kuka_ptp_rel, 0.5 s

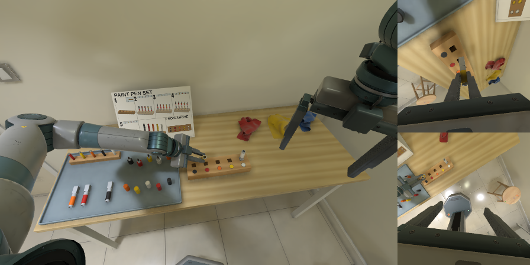R joints 101 46 -73 136 -66 101 -66, 394 -200 488, 0 0 -100, -34 -94 0, 128. L joints 63 46 -99 114 38 -35 -4, 570 85 139, 37 -55 -75, 92 10 39, 19. Torso joints 885. Base. Camera 133 15 808, 65 13 -75, 19 -98 0

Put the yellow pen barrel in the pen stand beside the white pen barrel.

R: PTP_REL {A1 0.06, A2 -0.05, A3 0.02, A4 0.10, A5 0.07, A6 -0.03, A7 0.15}
L: PTP_REL {A1 1.57, A2 -12.58, A3 -1.33, A4 -18.26, A5 25.90, A6 12.30, A7 -4.15}
L: GRIP(0.2)
